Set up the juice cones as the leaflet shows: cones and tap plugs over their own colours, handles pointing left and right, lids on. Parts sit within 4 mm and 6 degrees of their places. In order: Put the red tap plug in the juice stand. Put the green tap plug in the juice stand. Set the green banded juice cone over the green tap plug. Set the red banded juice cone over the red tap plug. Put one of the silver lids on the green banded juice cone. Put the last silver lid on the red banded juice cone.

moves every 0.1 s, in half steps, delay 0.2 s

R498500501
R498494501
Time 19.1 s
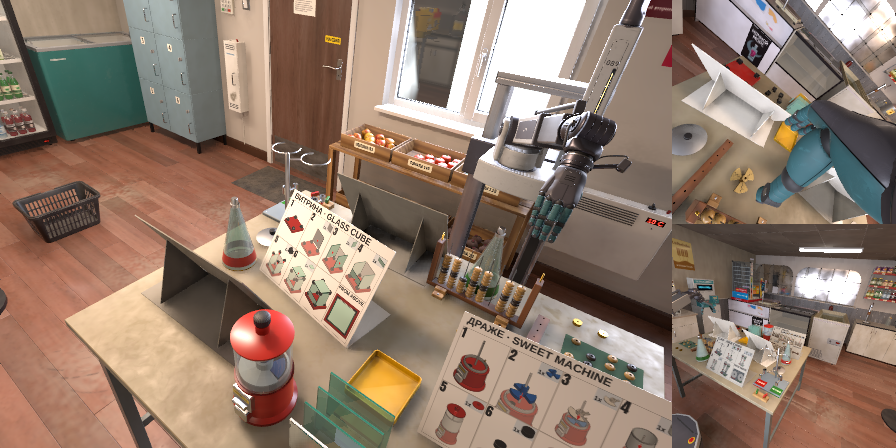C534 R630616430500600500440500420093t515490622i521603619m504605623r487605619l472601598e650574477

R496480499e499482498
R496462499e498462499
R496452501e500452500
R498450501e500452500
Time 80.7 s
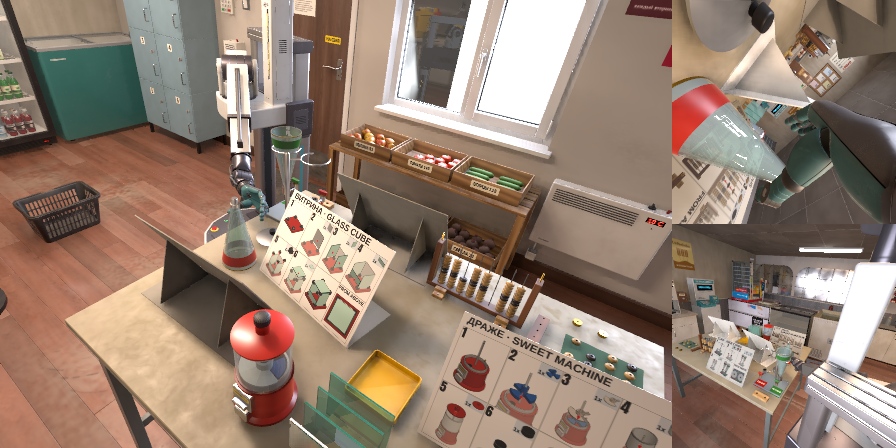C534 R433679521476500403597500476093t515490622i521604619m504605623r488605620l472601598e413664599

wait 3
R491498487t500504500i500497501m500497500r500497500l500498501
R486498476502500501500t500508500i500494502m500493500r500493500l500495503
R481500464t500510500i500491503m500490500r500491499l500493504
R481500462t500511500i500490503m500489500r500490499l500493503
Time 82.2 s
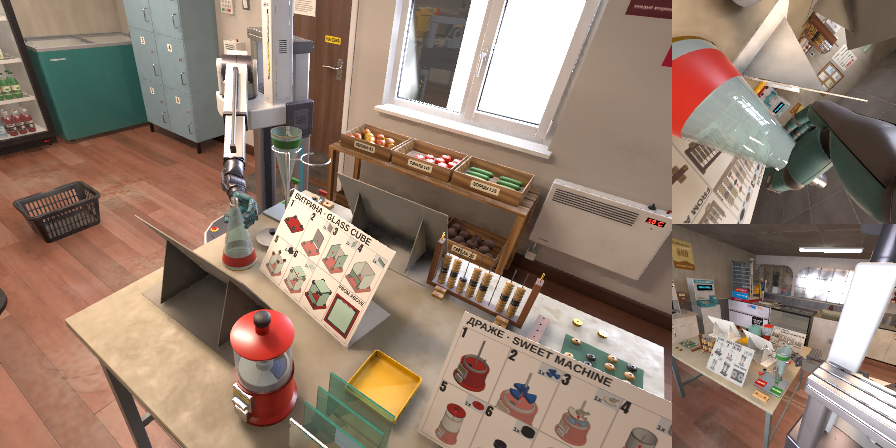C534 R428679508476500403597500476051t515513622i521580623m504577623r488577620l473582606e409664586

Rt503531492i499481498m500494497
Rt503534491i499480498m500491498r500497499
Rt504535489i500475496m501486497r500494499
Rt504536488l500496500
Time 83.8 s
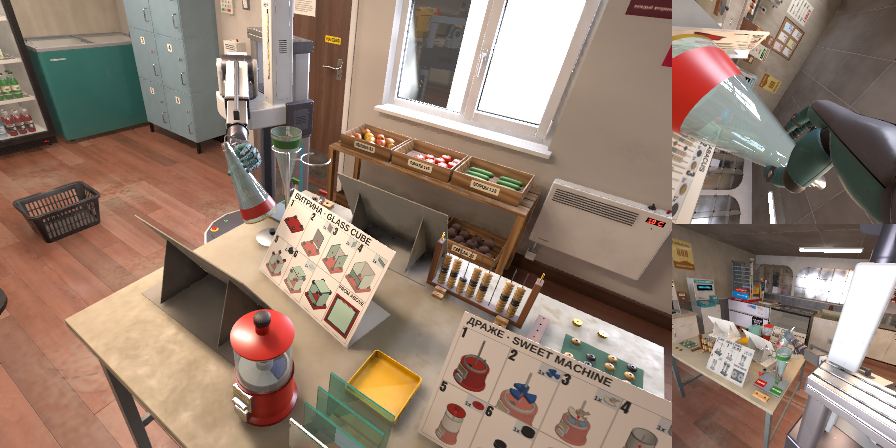C534 R433628515476502403586455478048t516515622i521579623m505576623r488573619l472572607e414631594

R528394526489494458500
R531404525489494458500
R531412523489494456500
R535422524491492456500
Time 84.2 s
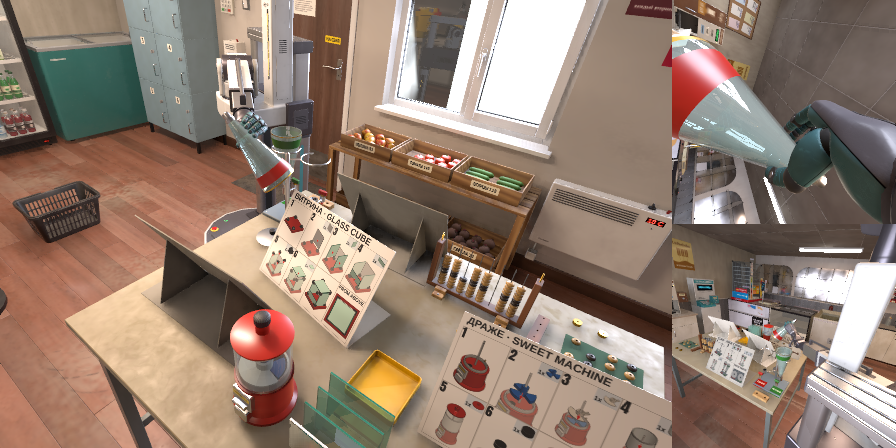C534 R440606520480502402569429485048t515515622i521579623m505576623r488573619l472572607e421619598

R539428525491492456500
R540440527490492458500
R542446530492492459500
R543456534493490457500
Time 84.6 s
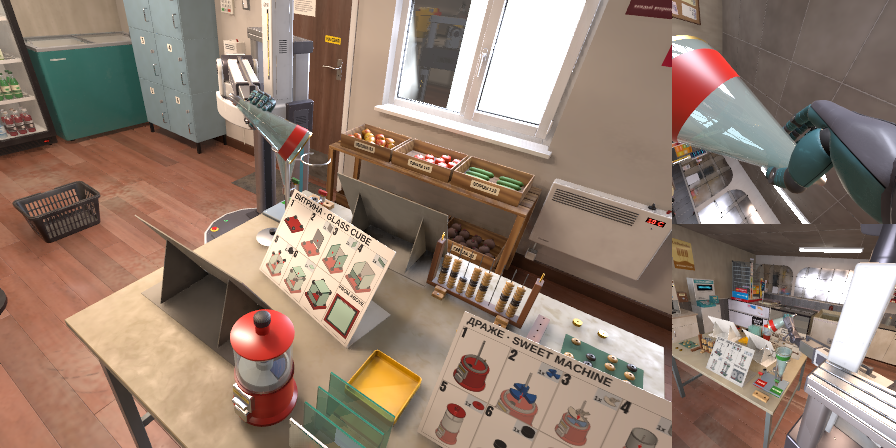C534 R448591525486502401544410492048t513515622i521578623m505576623r488574619l472572607e430612601

R542462536493490455500t506537487i499478496m499488497
R543472540495490457500
R543480542497492458500
R541490546497492456500
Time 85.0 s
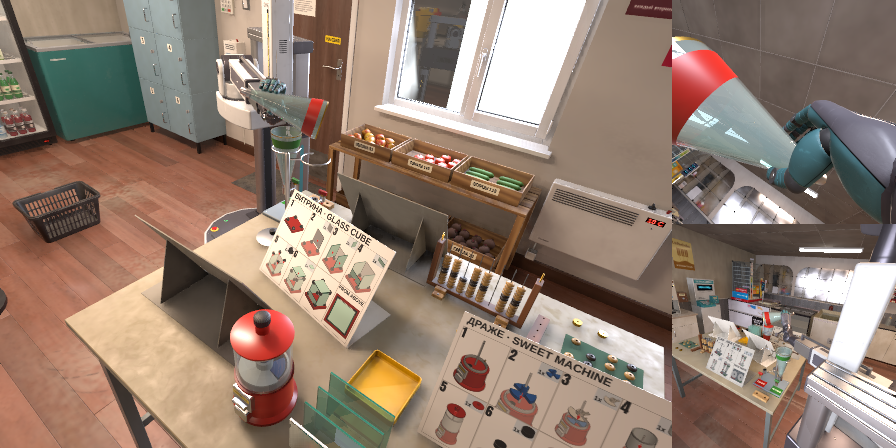C534 R458583533494501400515401498047t513514622i521578623m504576623r488574619l472572607e442609606

R541496548497492456500
R540504550497492456500t507537487
R539512550499494456500
R538520552500494454500
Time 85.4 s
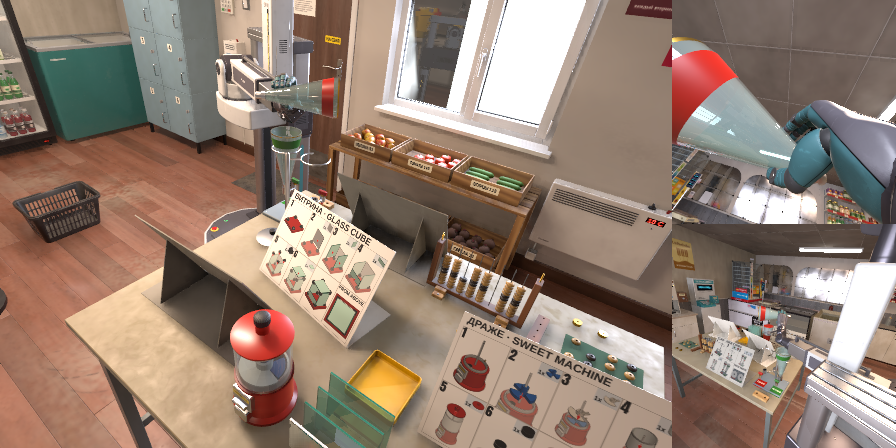C534 R468583543500501400484401499048t513514622i521578623m504576623r488574619l472572607e454609615

R538524552502496455500
R538532552502496455500
R538540552502498455500t508537487
R538546552502500455500
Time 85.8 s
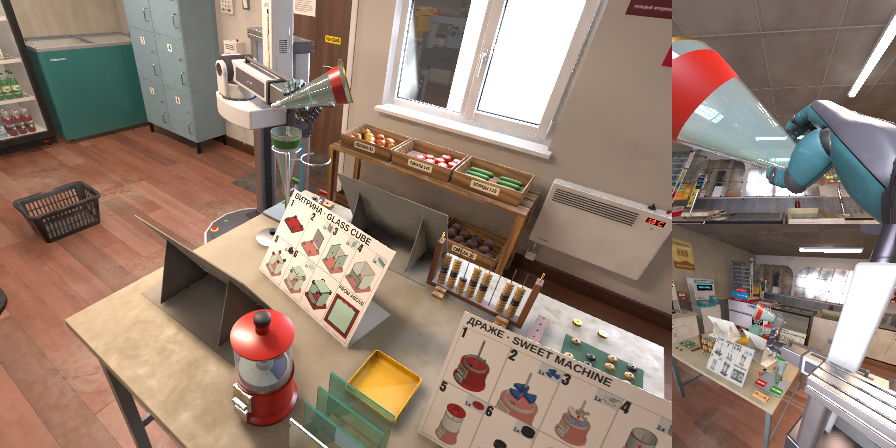C534 R476588554504501400453412497048t513514623i521578623m504576623r488574619l472572607e467612624

R540552550502500455500
R544560551502502455500
R547566550501502457500
R547572550501504457500
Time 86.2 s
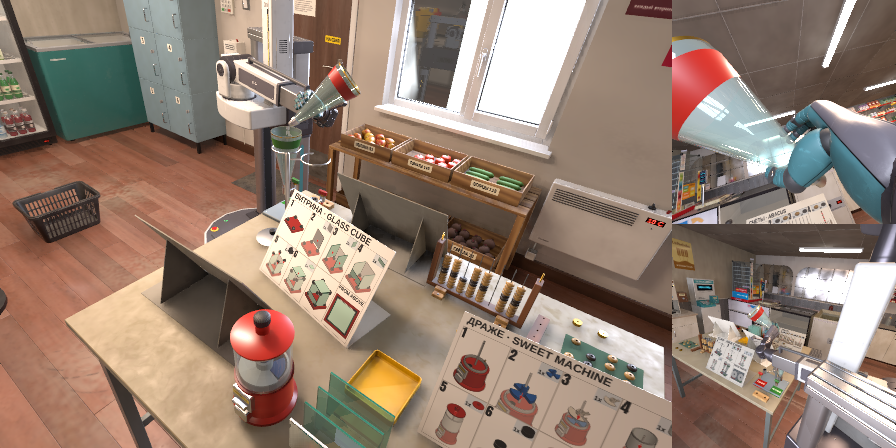C534 R485600565504501400428431497048t515514623i521578623m504576623r488573619l472572607e482619633

R546580552502506455500
R542588551500508454500
R540598550499508456500
R535604549499508458500
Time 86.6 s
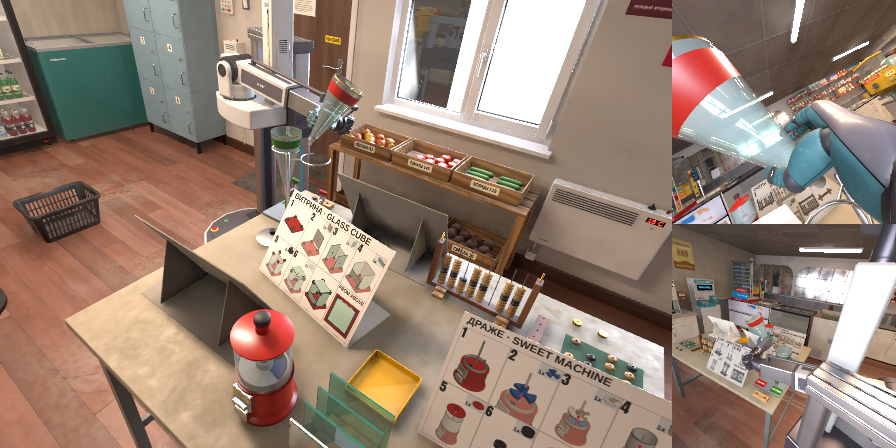C534 R495617576500500400410457500048t516514623i520578623m503575623r488573619l472572607e498628640

R526610548499508458500
R516608541498510460500
R506602533499510465500
R498580522499506473500
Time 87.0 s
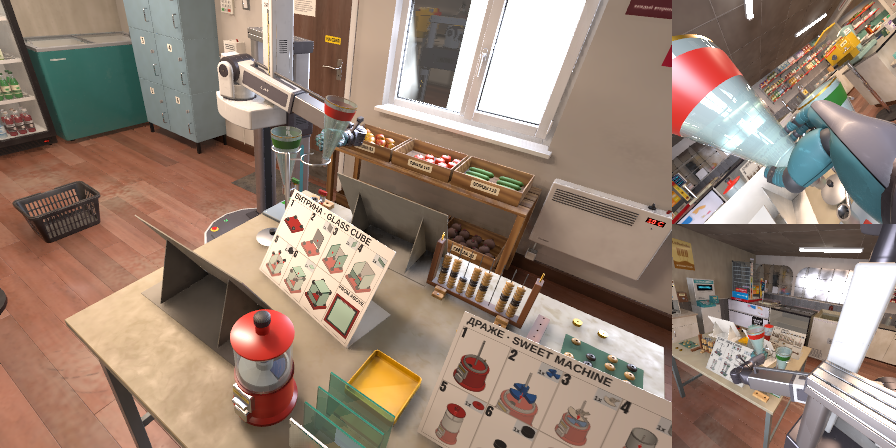C534 R501640586493499400401485507047t517515623i520579623m503575623r488573619l472572607e509642647

R494554515501504482500
R494526507501502490500t503537486i501476496
hold
hold
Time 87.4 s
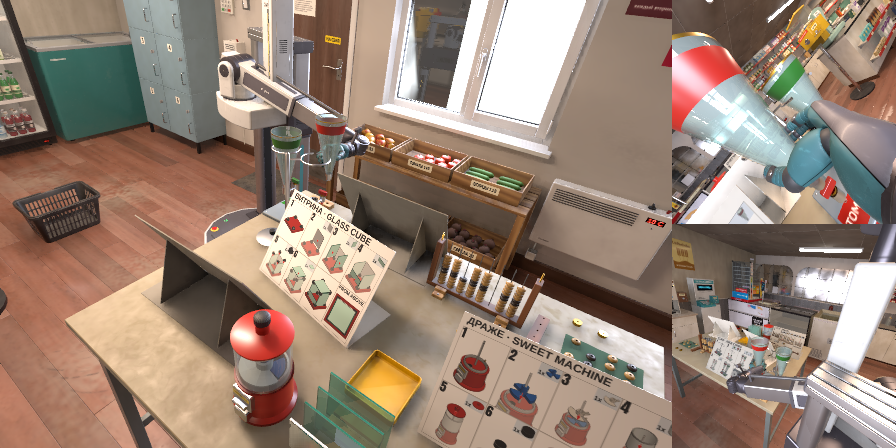C534 R500653590490500401401499510047t518515622i520579623m503576623r488572619l472572607e512649649

Rt502536487i500476496
hold
hold
hold
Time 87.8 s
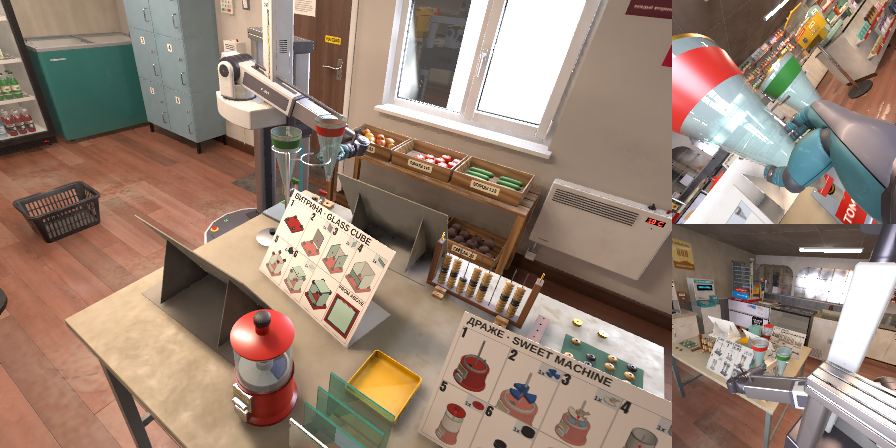C534 R500653590490500401401500510047t517515622i521579623m503576623r488573619l472572607e512649649

hold
R496494499
Rt502536487
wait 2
R484496483502502501500
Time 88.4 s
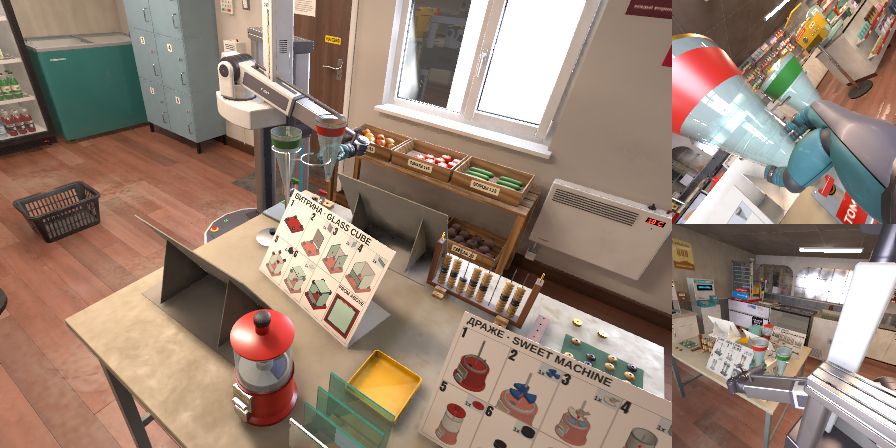C534 R500653590490500401401500510047t516515622i521579623m503576623r488573619l472572607e512649648

R472496466503502503500
R464496455
R466496456
R466496456
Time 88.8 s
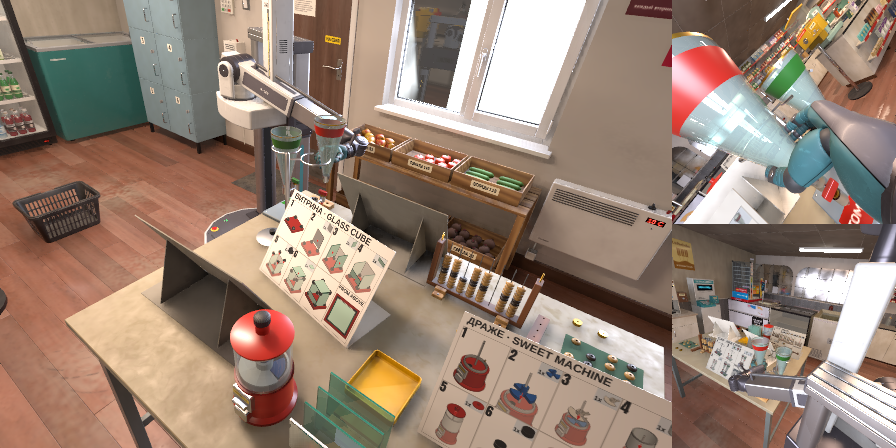C534 R497653585489501401401498511047t515515622i521579623m503576623r488573619l472572607e508649643

R466498458
R467502462
R471510468
R480524480
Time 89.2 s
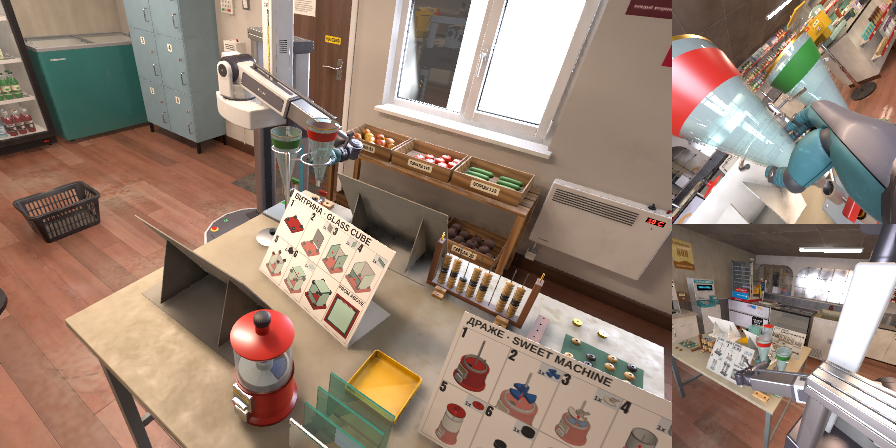C534 R490653575489501401401498511047t515515622i521579623m503576623r488573619l472572607e503649635

R490534491
R495536497
R498530499
R498518501
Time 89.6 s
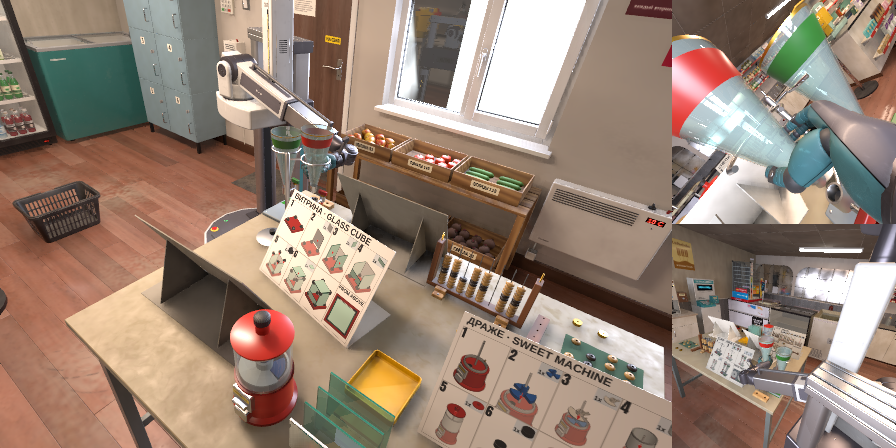C534 R487659572489501401401498511047t515515622i521579623m503576623r488573619l472572607e501655633

hold
hold
hold
R498500499
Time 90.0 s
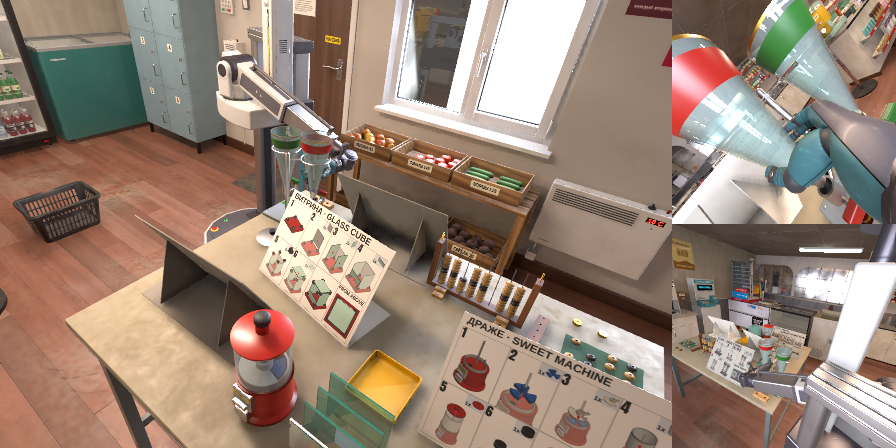C534 R487663572489501401401498511047t515515622i521579623m503576623r488573619l472572607e501657633

R498504499
R498508499
R498510499
R498510499
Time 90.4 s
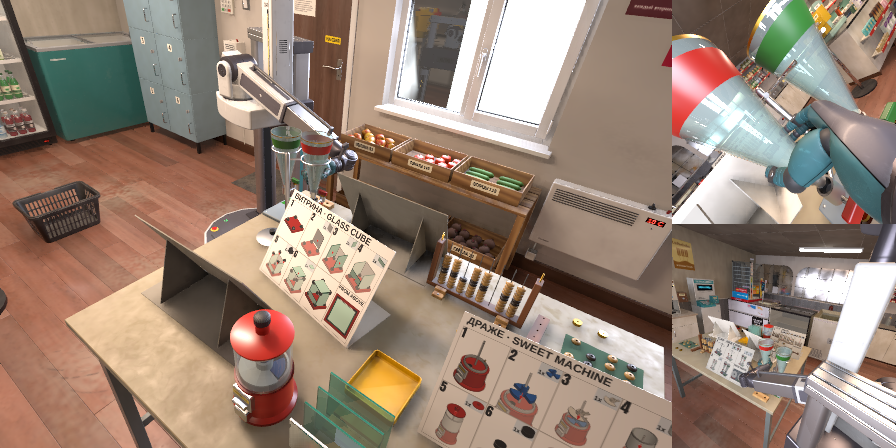C534 R487664571489501401401498511047t515515622i521579623m503576623r488573619l472572607e501658632

R498508499
R496508501
R496510501
R496510501t502536487r500497500
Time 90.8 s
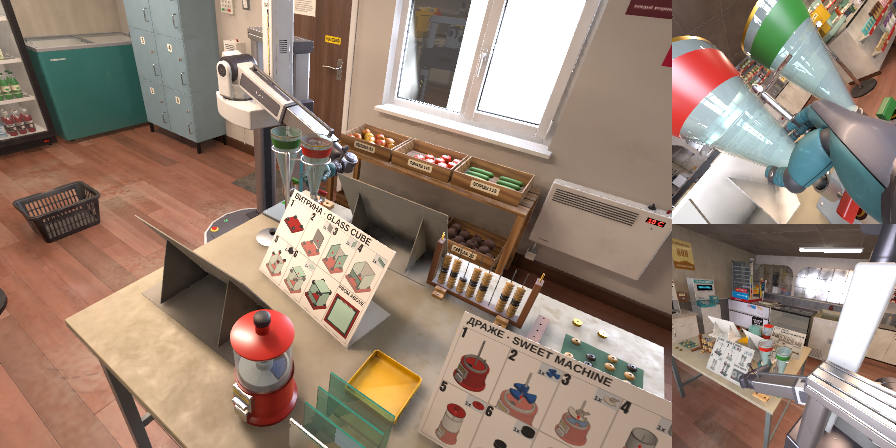C534 R488666571489501401401498511047t515515622i521579623m503576623r488573619l472572607e501660632

R498508501
R498508499
R496504499
R496500499
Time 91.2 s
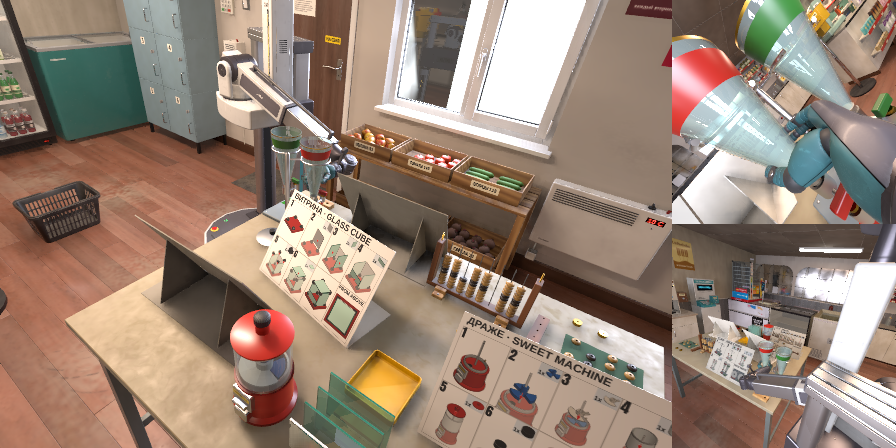C534 R488669572489502401401498511047t515515622i521579623m503576623r487573620l472572607e502663632

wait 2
R498500499t500523494i500485498m501493498
R498500501t500504500i500498500m500499500r500499500
Rt500499500i500501500m500501500r500501500
R498500501l500501500
R499500502t499500500i500501500m500501500r500502500l500502500
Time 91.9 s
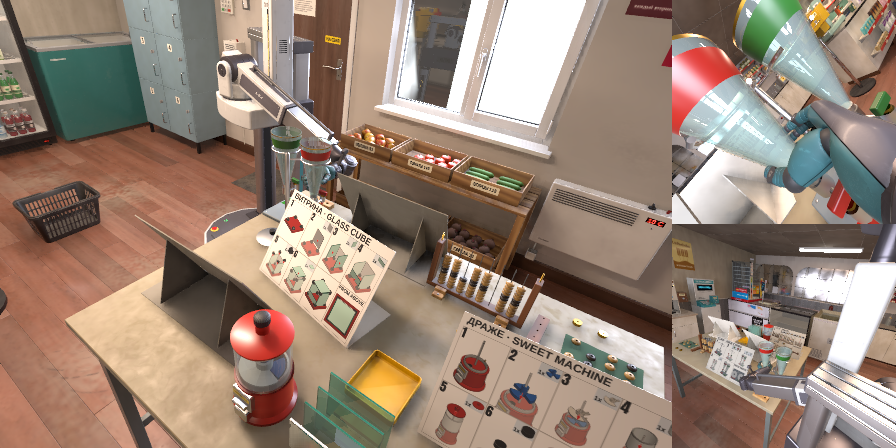C534 R487669572489501401401498511050t517513623i521580623m504577623r487573620l472572607e501663632

R499498504m500501500r500502500l500503500
Rt499497499i500504500m500504500r500504500l500505500
R497496510t500494499i500507500m500507500r500510500l500509499
R501490542t500495500i500507500r500510500l500511498
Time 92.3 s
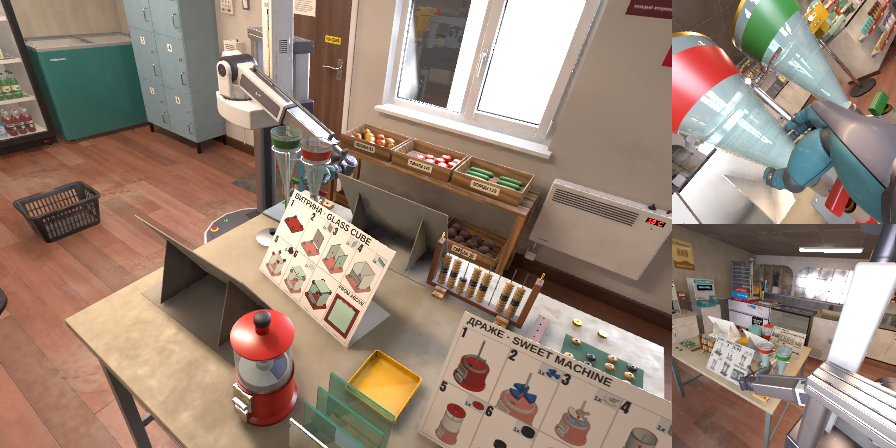C534 R488670572489501401401498511053t516512623i521582623m504579623r487576620l472575607e502663633

R508478579501500502500t499499500l500509498
R515442597506500510500i499500500
R520406596512500518500i500498500
R515380593519500524500t500501500i500497500
